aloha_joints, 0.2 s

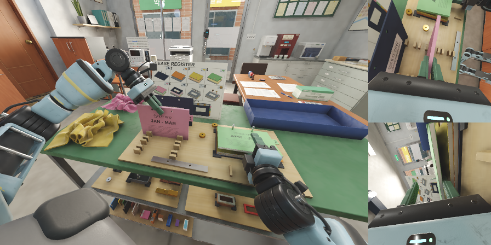R joints 84 20 -63 116 -13 -65 -29, 609 8 73, 93 34 -12, -11 -4 -99, 58. L joints 108 68 -48 96 112 -88 -39, 535 343 142, 20 -58 -79, -94 -35 2, 8. Torso joints 280. Base. Head 32 35. Camera 227 47 378, 70 43 -57, 53 -85 0
[1.879, 1.187, -0.838, 1.677, 1.958, -1.540, -0.675, 0.07, 1.463, 0.355, -1.104, 2.018, -0.221, -1.137, -0.512, 0.53, 0.280, 0.000, 0.000, 0.000, 0.555, 0.611]

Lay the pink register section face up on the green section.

[1.932, 1.161, -0.823, 1.653, 1.955, -1.589, -0.630, 0.00, 1.448, 0.370, -1.105, 2.063, -0.228, -1.162, -0.515, 0.53, 0.281, 0.000, 0.000, 0.000, 0.555, 0.611]
